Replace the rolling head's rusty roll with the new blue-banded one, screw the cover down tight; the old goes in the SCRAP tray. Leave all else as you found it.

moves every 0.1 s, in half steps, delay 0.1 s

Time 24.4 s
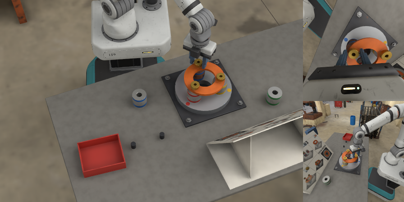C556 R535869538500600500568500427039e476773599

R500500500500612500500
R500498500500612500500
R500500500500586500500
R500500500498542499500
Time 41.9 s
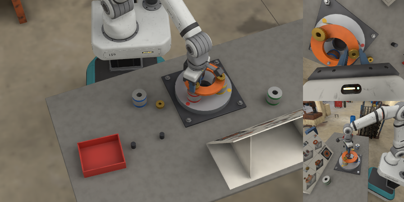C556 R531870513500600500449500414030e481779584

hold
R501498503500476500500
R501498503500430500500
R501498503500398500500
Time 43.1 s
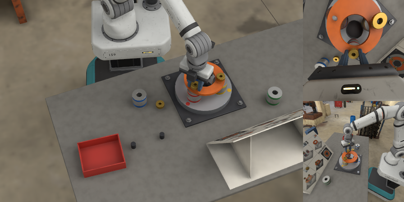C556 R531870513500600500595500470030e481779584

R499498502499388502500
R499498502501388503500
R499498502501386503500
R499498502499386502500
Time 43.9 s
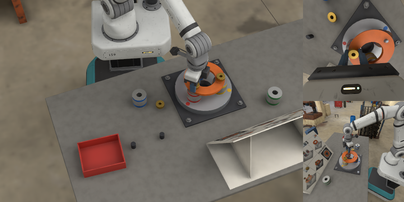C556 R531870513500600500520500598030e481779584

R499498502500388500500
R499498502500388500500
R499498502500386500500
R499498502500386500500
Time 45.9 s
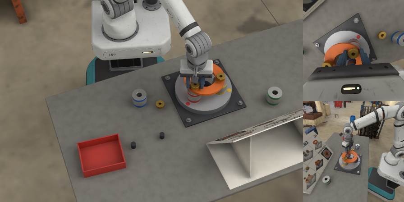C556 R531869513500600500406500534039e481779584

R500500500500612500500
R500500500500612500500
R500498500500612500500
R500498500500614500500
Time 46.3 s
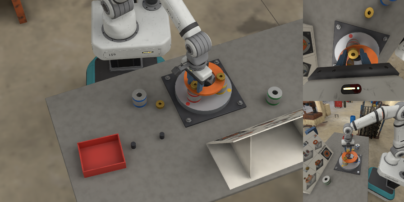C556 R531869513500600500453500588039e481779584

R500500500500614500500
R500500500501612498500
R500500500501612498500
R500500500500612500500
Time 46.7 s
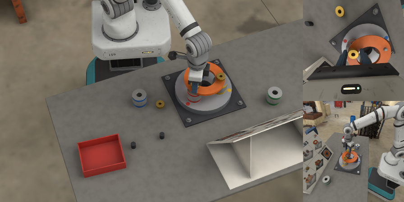C556 R531869513500600500534500594039e481779584

R500500500500612500500
R500498500500612500500
R499498502500612500500
R500500500500612500500
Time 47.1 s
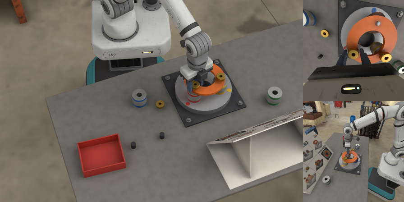C556 R531869513500600500593500538039e481779584

R500500500501612498500
R500500500501612498500
R499500502500612500500
R500500500500614500500
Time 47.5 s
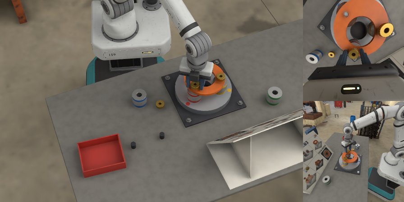C556 R531869513500600500590500457039e481779584

R500500500500614500500
R500498500500612500500
R500498500498612499500
R500500500498604499500
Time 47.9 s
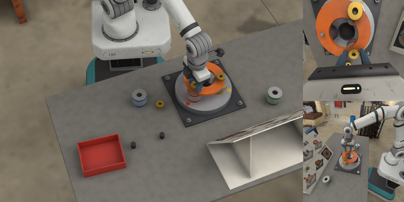C556 R531869513500600500528500404039e481779584

R500500500500566500500
R500500500
R500500500500504500500
hold
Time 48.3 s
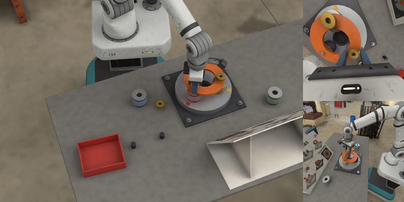C556 R531869513500600500488500401039e481779584

hold
R500498500500500500461
hold
hold
hold
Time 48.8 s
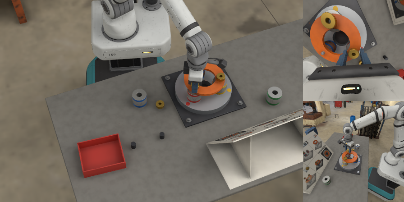C556 R531869513500600500488500401039e481779584

hold
R499500502
R499500502500492500500
R499500502500452500500
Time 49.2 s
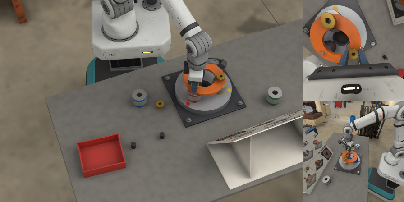C556 R531869513500600500488500401030e481779584

R499500502500410500500
R499500502500392500500
R499500502500388500500
R499500502500386500500
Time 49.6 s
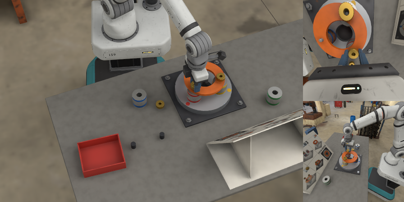C556 R531869513500600500550500413030e481779584

R499500502500386500500
R499500502499386502500
R499500502499386502500
R499500502499386502500
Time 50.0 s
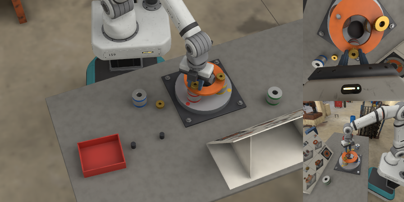C556 R531869513500600500599500489030e481779584

R499500502499386502500
R499500502499386502500
R499500502501386503500
R499500502499386502500
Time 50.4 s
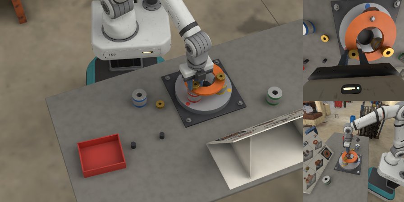C556 R531869513501600500581500559030e481779584

R499500502499388502500
R499500502499388502500
R499500502499386502500
R499500502499386502500
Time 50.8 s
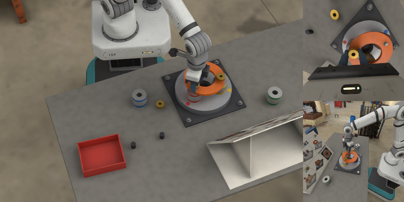C556 R531869513501600500500500600030e481779584

R499500502499388502500
R499500502499388502500
R499500502497388501500
R499500502498386499500
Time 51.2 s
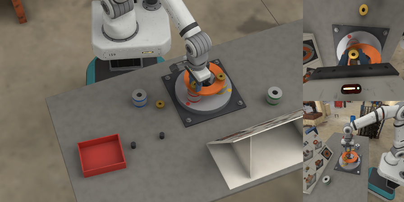C556 R531869513500600500426500567030e481779584

R499500502500386500500
R499500502500388500500
R499500502500396500500
R499500502500434500500
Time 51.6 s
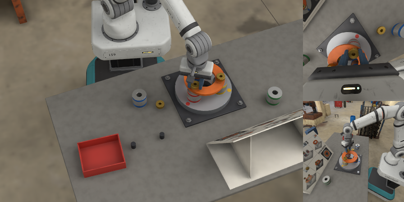C556 R531869513500600500400500501030e481779584

R499500502500474500500
hold
hold
R499500502500502500514
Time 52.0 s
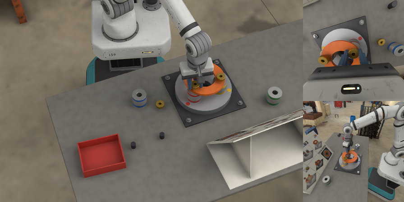C556 R531869513500600500402500480030e481779584

R499500502500502500509
hold
hold
R500500500500508500500
R500500500500546500500
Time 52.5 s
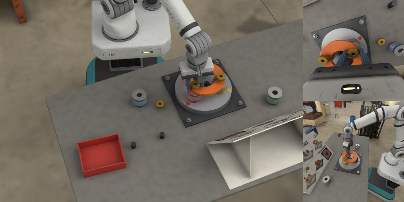C556 R531869513500600500402500481039e481779584

R500500500500588500500
R500500500500610500500
R500500500500612500500
R500500500500612500500
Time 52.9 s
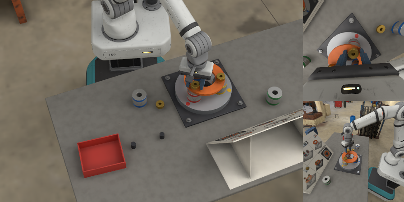C556 R531869513500600500410500544039e481779584

R500498500500612500500
R500498500500612500500
R500500500500612500500
R500500500500614500500
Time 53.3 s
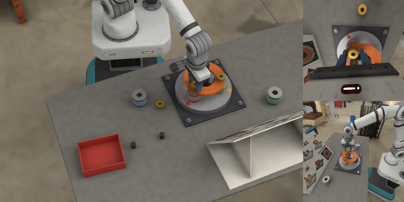C556 R531869513500600500472500596039e481779584

R500500500500614500500
R500500500500612500500
R500500500501612498500
R500500500501612498500
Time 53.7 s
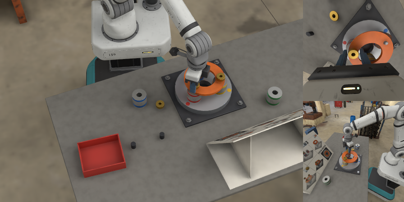C556 R531869513500600500553500585039e481779584

R499498502500612500500
R500498500500612500500
R500500500500612500500
R500500500500612500500
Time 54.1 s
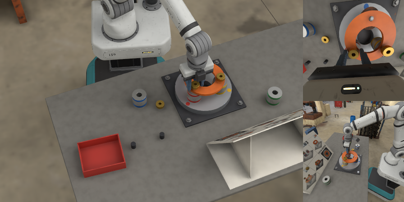C556 R531869513500600500600500507039e481779584

R500500500500612500500
R500498500500612500500
R500500500501614498500
R500500500499614497500
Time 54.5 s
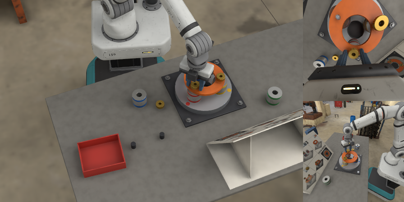C556 R531869513500600500579501439039e481779584

R499500502500612500500
R499498502500612500500
R500500500500604500500
R500500500500566500500
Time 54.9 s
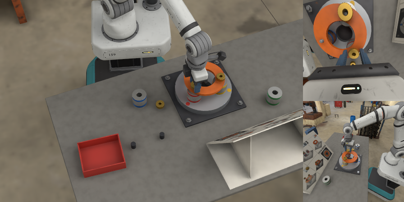C556 R531869513500600500508500400039e481779584

R500500500500524500500
hold
hold
R500500500500500500461
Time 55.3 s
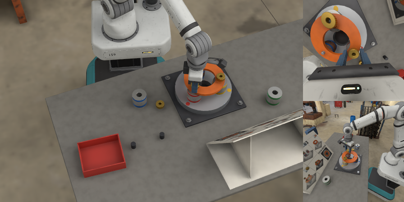C556 R531869513500600500488500401039e481779584

hold
hold
hold
hold
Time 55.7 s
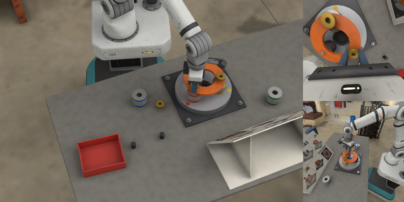C556 R531869513500600500488500401029e481779584

hold
R501498503500474500500
R501498503500430500500
R501498503500398500500
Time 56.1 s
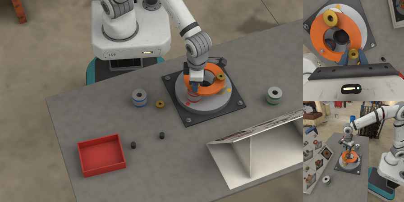C556 R531869513500600500521500402029e481779584

R501498503500388500500
R501498503500386500500
R501498503500386500500
R501498503500386500500
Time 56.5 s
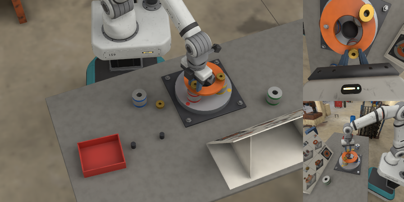C556 R531869513500600500581500441029e481779584

R501498503499386502500
R501498503499386502500
R499498502500386500500
R499498502500386500500
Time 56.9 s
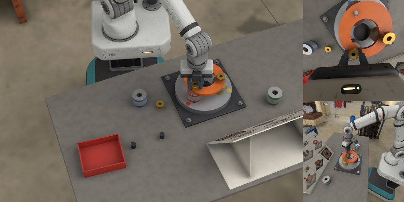C556 R531869513500600500598500521029e481779584

R499498502499386502500
R499498502499386502500
R499498502499386502500
R499498502499386502500
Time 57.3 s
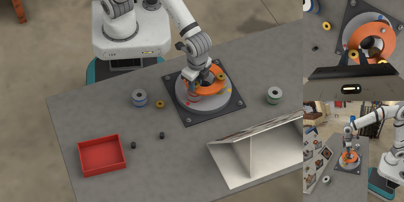C556 R531869513500600500550500587029e481779584

R499498502499388502500
R499498502499388502500
R499498502498386499500
R499498502498386499500
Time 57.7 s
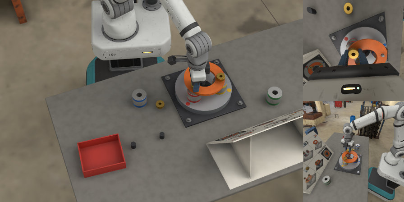C556 R531869513500600501469500595029e481779584

R499498502497388501500
R499498502497388501500
R499498502498388499500
R499498502500388500500
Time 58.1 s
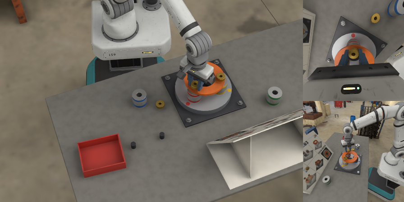C556 R531869513500600500405500531029e481779584

R500498500500388500500
R500498500500412500500
R500498500500456500500
hold
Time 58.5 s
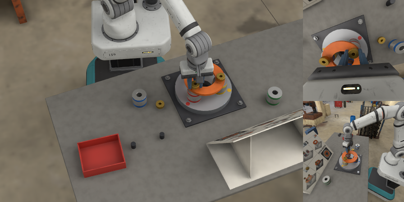C556 R531869513500600500402500481029e481779584

hold
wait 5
R500496500500500500515
R500496500500500500510
R499498502
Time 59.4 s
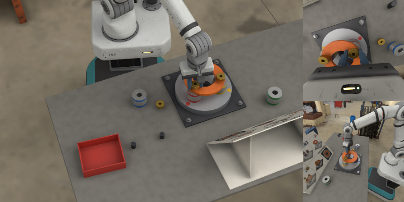C556 R531868513500600500402500481040e481779584

hold
R500500500500526500500
R500500500500570500500
R500500500500600500500
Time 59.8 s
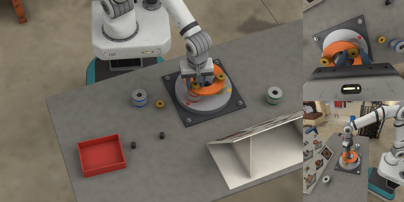C556 R531868513500600500401500514039e481779584

R500500500500610500500
R500500500500612500500
R500500500500612500500
R500500500500612500500
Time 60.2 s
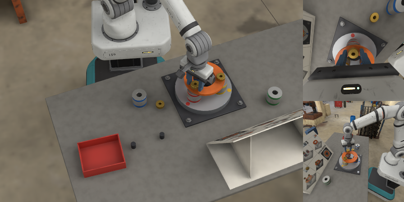C556 R531868513500600500435500576039e481779584

R500500500500614500500
R500498500500614500500
R499498502500612500500
R499500502500612500500
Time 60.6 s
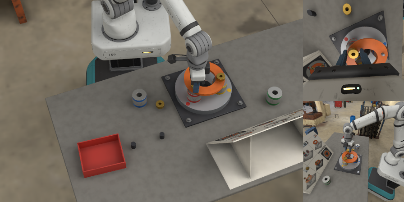C556 R531868513500600500514500599039e481779584

R500500500500612500500
R500500500501612498500
R500500500501612498500
R500500500500612500500
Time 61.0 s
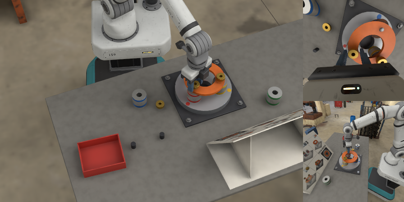C556 R531868513500600500588500547039e481779584

R500500500500612500500
R500498500500612500500
R500498500500612500500
R500500500500612500500
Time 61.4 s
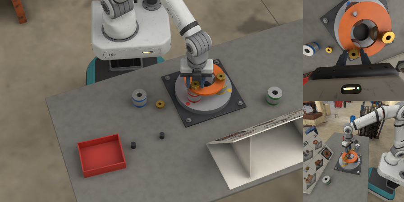C556 R531868513500600500597500476039e481779584

R500500500500614500500
R500500500498614499500
R500500500498612499500
R499500502501612498500
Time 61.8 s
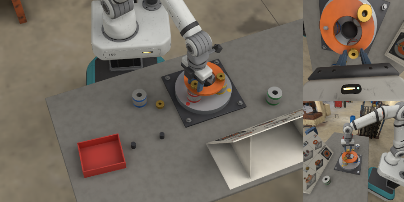C556 R531869513499600500547500412039e481779584

R500498500501612498500
R500500500500588500500
R500500500500542500500
R499500502500510500500
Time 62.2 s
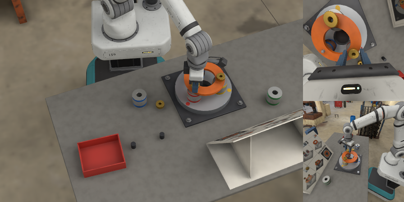C556 R531869513500600500488500401039e481779584

hold
hold
R500500500500500500460
hold
hold
